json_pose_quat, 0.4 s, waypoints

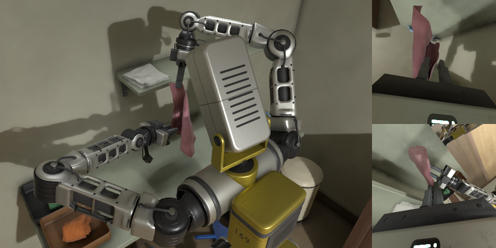R 409 -103 401, -7 30 -95, -78 58 24, 2. L 416 -70 218, 19 -91 -37, 98 21 0, 22. Base. Camera -303 468 917, 61 -52 -60, -65 -76 0
{"right": {"position": [0.409, -0.103, 0.401], "rotation": [0.036, -0.433, 0.888, 0.153], "gripper": 0.002}, "left": {"position": [0.416, -0.070, 0.218], "rotation": [0.436, 0.519, 0.644, -0.354], "gripper": 0.022}, "base": [0.000, 0.000, 0.000]}

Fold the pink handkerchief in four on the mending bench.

{"right": {"rotation": [0.036, -0.432, 0.888, 0.153], "gripper": 0.000}, "left": {"position": [0.416, -0.070, 0.217], "rotation": [0.436, 0.518, 0.645, -0.354], "gripper": 0.000}}
